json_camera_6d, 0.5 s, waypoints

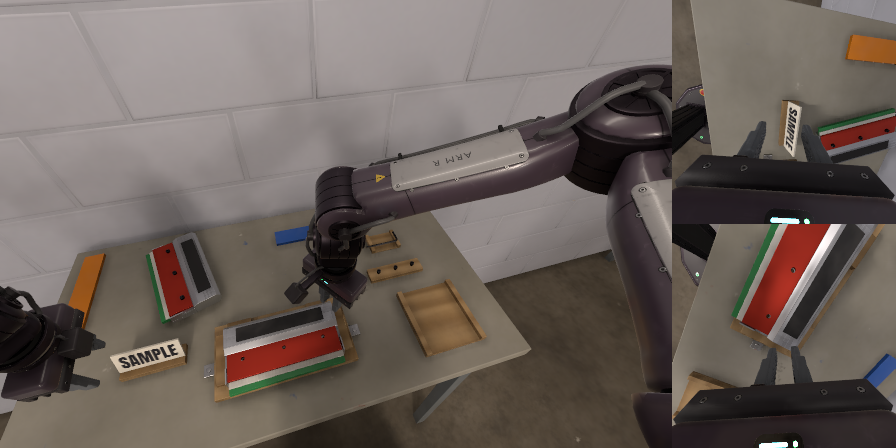R -10 154 594, -7 66 75, -78 -50 37, 20. L -397 228 480, -5 58 81, -28 -79 55, 50. Base. Camera 627, 0 -70 -72
{"right": {"position": [-0.010, 0.154, 0.594], "rotation": [-0.623, 0.560, -0.546, -0.780, -0.504, 0.372], "gripper": 0.020}, "left": {"position": [-0.397, 0.228, 0.480], "rotation": [-0.960, 0.199, -0.196, -0.275, -0.790, 0.548], "gripper": 0.050}, "base": [0.000, 0.000, 0.000]}

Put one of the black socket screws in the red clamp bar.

{"right": {"position": [0.058, 0.104, 0.643], "rotation": [-0.118, 0.712, -0.692, -0.992, -0.112, 0.054], "gripper": 0.020}, "left": {"position": [-0.397, 0.228, 0.480], "rotation": [-0.960, 0.198, -0.197, -0.275, -0.790, 0.548], "gripper": 0.050}, "base": [0.000, 0.000, 0.000]}
